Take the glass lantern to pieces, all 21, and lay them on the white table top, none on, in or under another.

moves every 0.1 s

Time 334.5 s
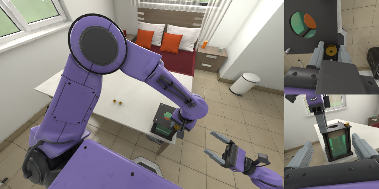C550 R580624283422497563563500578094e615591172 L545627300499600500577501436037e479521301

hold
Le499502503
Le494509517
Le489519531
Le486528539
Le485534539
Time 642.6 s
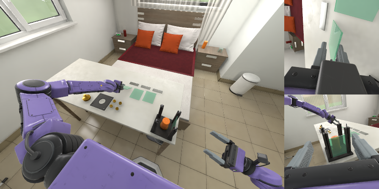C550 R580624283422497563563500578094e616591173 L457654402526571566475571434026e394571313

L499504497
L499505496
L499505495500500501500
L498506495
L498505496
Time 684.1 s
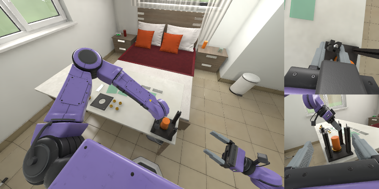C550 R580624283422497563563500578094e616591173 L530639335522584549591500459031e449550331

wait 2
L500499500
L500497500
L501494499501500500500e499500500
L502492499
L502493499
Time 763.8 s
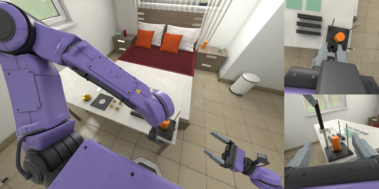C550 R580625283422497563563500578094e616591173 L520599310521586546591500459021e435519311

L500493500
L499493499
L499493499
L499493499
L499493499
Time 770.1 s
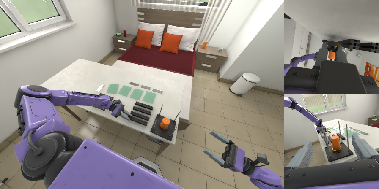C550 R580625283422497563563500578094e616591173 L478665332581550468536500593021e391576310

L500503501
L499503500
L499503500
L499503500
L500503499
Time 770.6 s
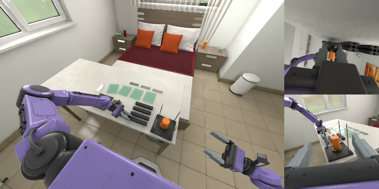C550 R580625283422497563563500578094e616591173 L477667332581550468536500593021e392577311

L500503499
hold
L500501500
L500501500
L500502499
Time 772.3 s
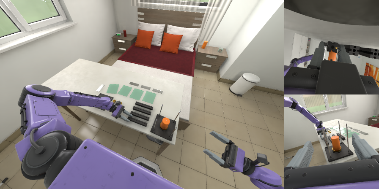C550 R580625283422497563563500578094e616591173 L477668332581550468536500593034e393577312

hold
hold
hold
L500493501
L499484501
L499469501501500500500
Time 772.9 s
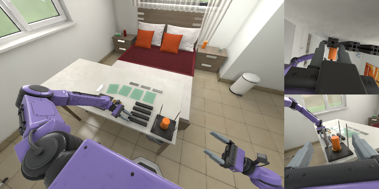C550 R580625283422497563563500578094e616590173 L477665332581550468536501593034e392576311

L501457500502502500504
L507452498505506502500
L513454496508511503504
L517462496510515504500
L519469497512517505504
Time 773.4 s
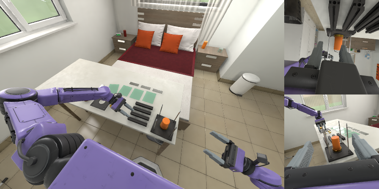C550 R580625283422496563563500578094e616591173 L482646331574556463549493587046e386572304

L519473496512518505500
L518475495513517505504
L517475495513517505500e513486514
L517476495513517505505e515484515
L518477496513518505500e518482517
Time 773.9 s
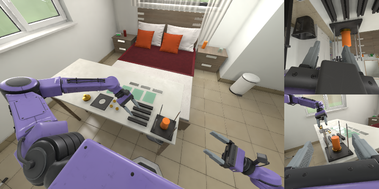C550 R580625283422496563563500578094e616591173 L490634329558570458571482568055e391566310

L519478496512518505504
L519478497512517505500
L519476497513517505504
L518475497513517505500
L518475497513517505504
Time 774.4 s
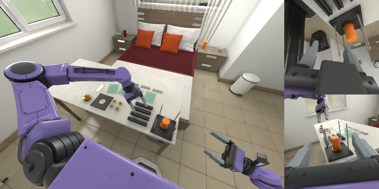C550 R580625283422496563563500578094e616591173 L498624328540583460588477542067e401555317

L519477497513517505500
L521480496513517505500
L526485495513517505500
L530490493513517505500e540479511
L533495492512517505500e545482511
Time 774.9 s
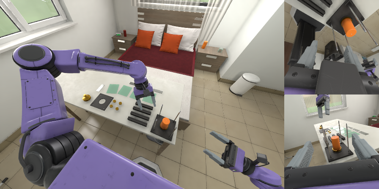C550 R580625283422497563563500578094e616590173 L509616326523592470597480512067e416543322

L534499491512517505500e547484509
L534501491513518505500e549484506
L533502491513518505500e549486503
L533503492513517505500e549488501
L533504493513517505500e548490498
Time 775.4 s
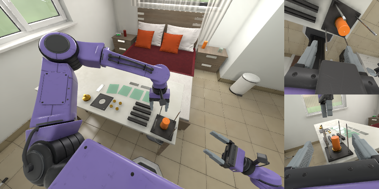C550 R580625283422497563563500578094e616591173 L523617322509598482598488484067e439536325

L533506493513517504500e548492496
L532510492513516504500e547495494
L527524492511513503500e543504497
L520540494508510502500e538515501
L511552497504506501500e528522505
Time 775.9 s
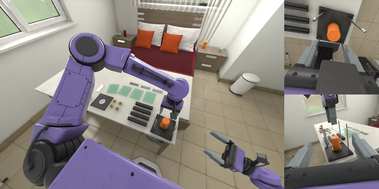C550 R580625283422496563563500578094e616590173 L537628319500600500592500460067e459537324

L503555499e520524507
L499545500e513520506
L498531500e508514504
L499515500e503507502
Le501504501
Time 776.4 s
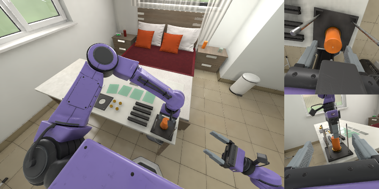C550 R580625283422497563563500578094e616590173 L538643319500600500591500459067e466544326

L500501500
hold
hold
L500502500
L501504500500500500497
L501508500
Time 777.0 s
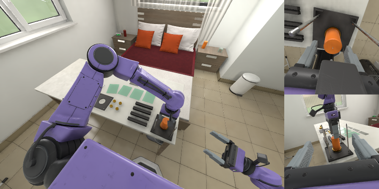C550 R580624283422497563563500578094e616590173 L538643319500600500591500459064e466545326

L502511499500500500497
L502514498
L502514498
L502511498
L501508498
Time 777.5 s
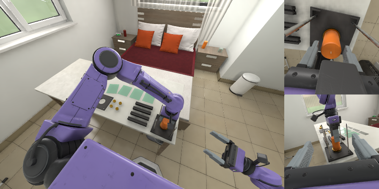C550 R580624283422497563563500578094e616590173 L539649318500600500591500459061e469548326

L501504499
hold
hold
hold
L500499501499500500497
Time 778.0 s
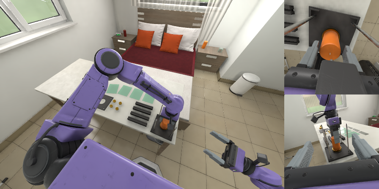C550 R580624283422496563563500578094e616590173 L539650318500600500591500459060e470548326

L500499501499500500497
L500500500500500500497
hold
L500500500500500500497
hold
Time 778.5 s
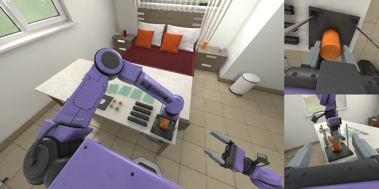C550 R580624283422496563563500578094e616590173 L539650318500600500591500459052e470548326

L500500500500500500497
hold
L500500500500500500497
L500500500
L500500500500500500497
hold
L500500500500500500497
L500500500500500500497
L500500500500500500497
L500500500500500500497
L500500500500500500497
L500500500500500500497
L500499500500500500497
L499498500500500500497
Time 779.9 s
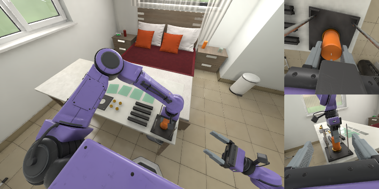C550 R580624283422497563563500578094e616590173 L539650318500600500591500459047e470548326

L499497500500500500497
L499495500500500500497e496500502
L500494500500500500497
L500493500500500500497
L500493500
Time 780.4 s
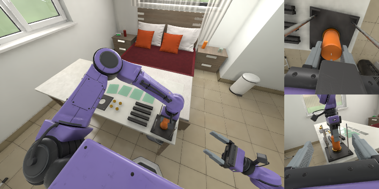C550 R580625283422496563563500578094e616591173 L539648318500600500591500459047e469548326

L499492500
L499492499500500500497
L499492499500500500497
L500492500500500500497
L500492500
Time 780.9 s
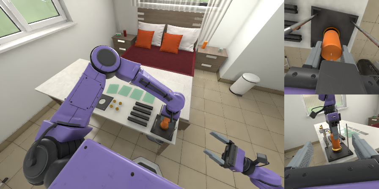C550 R580625283422496563563500578094e616591173 L539645318500600500591500459047e468546326

L500493500
L500495500
L500496500
hold
hold
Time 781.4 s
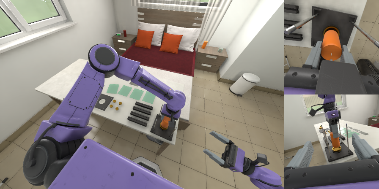C550 R580625283422497563563500578094e616591173 L539643318500600500591500459047e467545326

L500500500500500500497
L500500500500500500497
L500500500500500500497
L500499500500500500497
L500499500500500500497
L500499500500500500497
L500499499500500500497
L500500499500500500497
L500500500500500500497
L500499500
L500495502500500500497
L501491504500500500497
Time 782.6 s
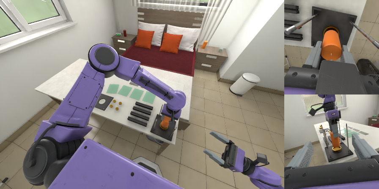C550 R580625283422496563563500578094e616591173 L539642318500600500591500459047e467545325

L503486511500500500497e494499501
L506483519500500500497e495501502
L509486527500500500497e498505503
L512493531
L514498534
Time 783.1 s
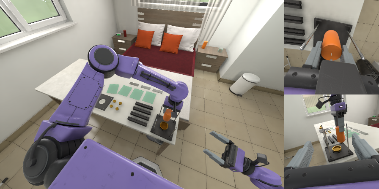C550 R580625283422497563563500578094e616591173 L542637327500600499591500459047e466546326

L515500536
L515501537e510517502
L514501538e510519502
L514502538
L514502538
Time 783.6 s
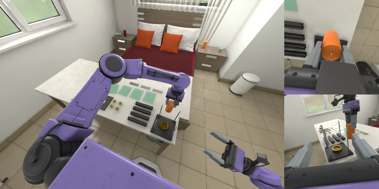C550 R580625283422497563563500578094e616590173 L549638345499600499591500459047e472553327

L513508533
L510517526
L507525518
L505529512
L503525507
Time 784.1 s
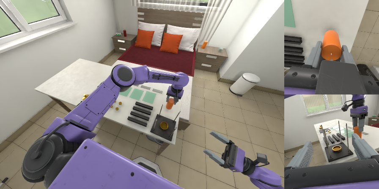C550 R580625283422497563563500578094e616590173 L553647355499600499591500459047e479563325

L501519503e503515500
L500510501501500499497
L500504500500500499497
hold
hold
hold
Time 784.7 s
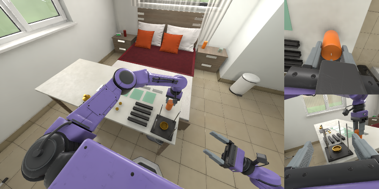C550 R580625283422497563563500578094e616591173 L553651356500600499591499459047e480568326

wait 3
L499500500
L499501500
L499502499
L499502499
L500502499
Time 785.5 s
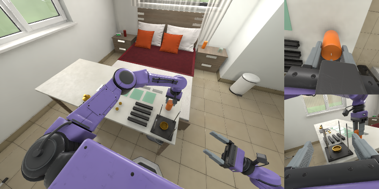C550 R580625283422497563563500578094e616591173 L553652355500600499591500459047e480568326

L500503500
L500503499
hold
L499502499
L499503500
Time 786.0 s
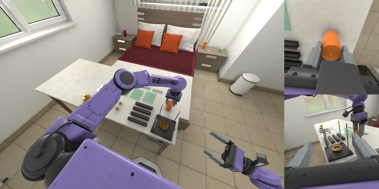C550 R580625283422497563563500578094e616591173 L553653355500600500591500459047e480568326

L499504500
L500503500
L501503499
L501503499
L500503500
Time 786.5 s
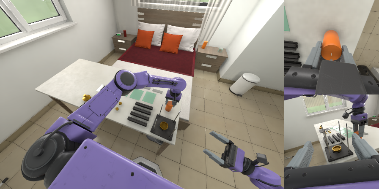C550 R580625283422497563563500578094e616591173 L553655355500600499591500459047e480570325

L500499500
hold
L500499500500500500497
L500499500500500500497
L500499500500500500497
L500499500500500500497
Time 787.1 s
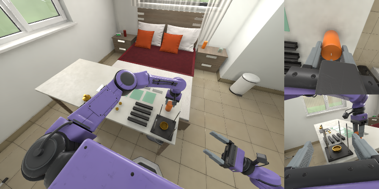C550 R580625283422496563563500578094e616591173 L553655355500600499591499459047e480569325

L500500500500500500518
hold
hold
hold
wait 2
L499494500
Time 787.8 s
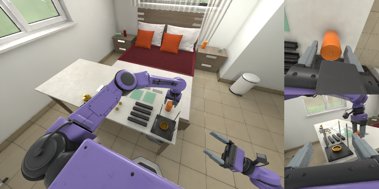C550 R580625283422497563563500578094e616591173 L553655355500600499591499459065e480570325

L499486499
L500473500
L500462500
L500454501
L499451501e492476500
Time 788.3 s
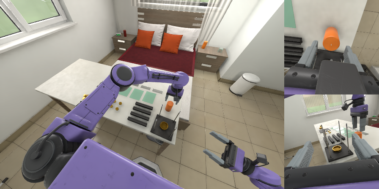C550 R580625283422496563563500578094e616591173 L553642355501600500591499459065e478562326

L499451500500500501500e493477498
L499452496500500501503e493478498
L496456486e490472497
L492462475e484469497
L485474464e477469498
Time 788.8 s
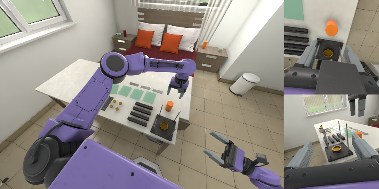C550 R580625283422496563563500578094e616591173 L552622351500600500591500459068e474550325

L481486456e474473499
L479495453e475477499
L480499452499500500504e479479497
L481502452e483482496
L482507452e488485496
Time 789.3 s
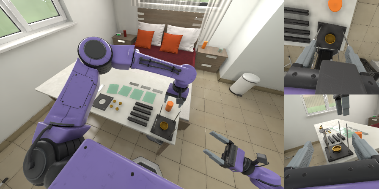C550 R580625283422496563563500578094e616591173 L544618331500600500591500459072e463538324

L484519459e494494498
L487532468e500503502
L492543482e507513505
L497549492e512520507
L498551497e514524507
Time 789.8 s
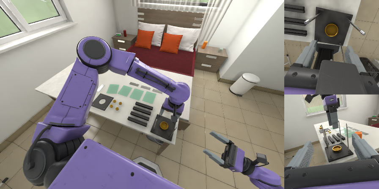C550 R580625283422497563563500578094e616591173 L539632318500600500591500459072e464540325

L499551496500500500500e514525507
L499549497e514525506
L500546499e514526505
L500536500
L500524501
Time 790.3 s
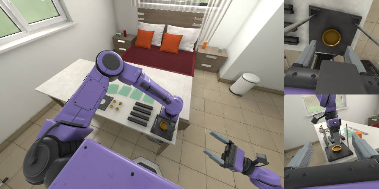C550 R580625283422497563563500578094e616591173 L538654317499600500591500459072e470551327

L500512500
hold
L499501500
hold
hold
L500501501
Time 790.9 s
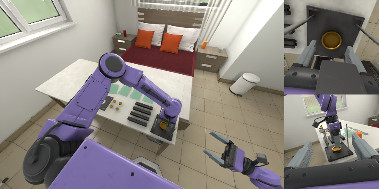C550 R580625283422497563563500578094e616591173 L538657318500600500591500459072e471553327

L500503501
L500507501
L500510501
L500512501
L500512502
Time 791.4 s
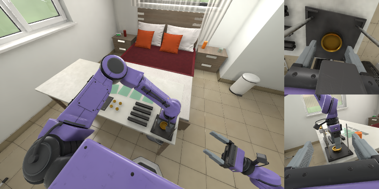C550 R580625283422497563563500578094e616591173 L538660318500600500591500459072e472555327

L500512502
L500512502
L500510501
L500506501
hold
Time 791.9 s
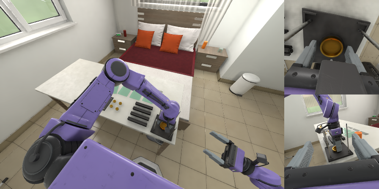C550 R580625283422497563563500578094e616591173 L538665319500600500591500459072e473558327

hold
hold
Le497503502
L499501500
L499502500
L500503500
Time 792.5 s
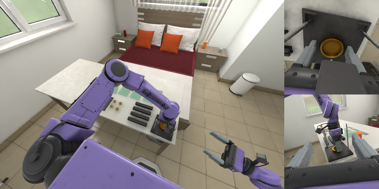C550 R580625283422496563563500578094e616591173 L538665319500600500591500459072e473559328

L500504500
L500505500
L499505500
L499505500
L499504500500501500500
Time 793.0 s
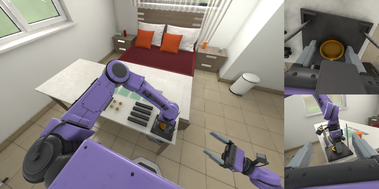C550 R580625283422497563563500578094e616591173 L538668319500600500591500459072e473560328

L499503499
hold
hold
hold
L500500500500500500495
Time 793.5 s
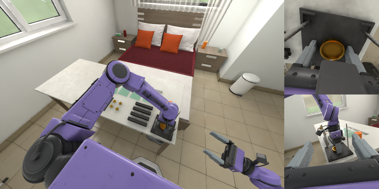C550 R580625283422496563563500578094e616591173 L538668318500600500591500458072e473560328

hold
L498500501500500500495
L498500501
hold
hold
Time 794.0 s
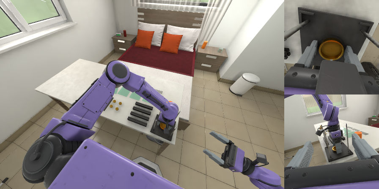C550 R580625283422496563563500578094e616591173 L538668318500600500591499458068e473560328

L499500500500500500500
hold
hold
hold
L500500500
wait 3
L499500500500500500514
L499500500500500500506
L500500500500500500495
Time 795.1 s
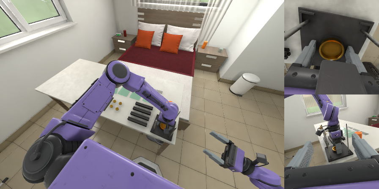C550 R580625283422496563563500578094e616591173 L538668318500600500591499458074e473560328

hold
hold
L500500500500500500497
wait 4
L499499501
L498499501501499500500
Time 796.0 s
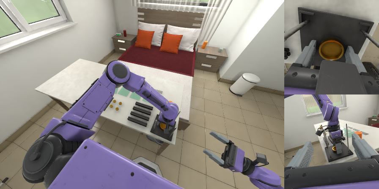C550 R580625283422496563563500578094e616591173 L538668318500600500591499458074e474560328

L498498501
L499498500
L500498500500500501500
L501498501
hold
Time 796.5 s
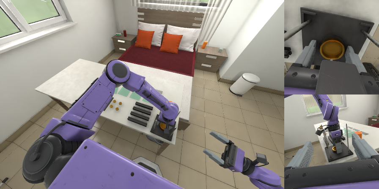C550 R580625283422496563563500578094e616591173 L538668319500600500591500459074e474560328

hold
hold
L499500500500500500495
hold
L500500500500499500495
